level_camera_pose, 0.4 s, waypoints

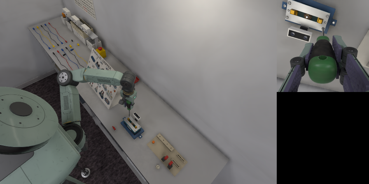R -33 866 534, 0 100 0, -85 0 52, 30. Base. Camera 1094, 2 81 59, 100 -3 0
R492717384500600500415500552030 B500500500

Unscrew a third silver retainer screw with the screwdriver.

R492717384500600500406500467000
